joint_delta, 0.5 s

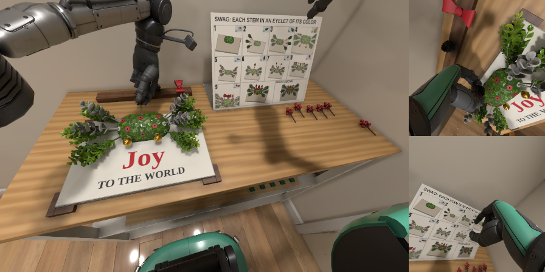R joints 150 79 -94 128 59 -87 63, 520 -327 1122, 47 -16 -87, 81 -31 50, 10, tips 15 29 124, 15 65 125, 6 44 74, -10 40 66, -21 39 59. L joints 117 -2 -103 41 95 -110 19, 577 65 892, -66 48 -58, -66 1 75, 26, tips 16 -26 124, 24 -65 125, 6 -69 125, -10 -43 56, -22 -42 51. Torso joints 131. Base. Head -14 36. Camera 204 -21 1157, 59 -20 -78, -23 -97 7

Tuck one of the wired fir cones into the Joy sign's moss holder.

R500500500500500500500501t500500500i499500500m500499499r500500499l500500500 L499517501540498507526485t501484496i499505498m500511496r500500500l500500500 E500500
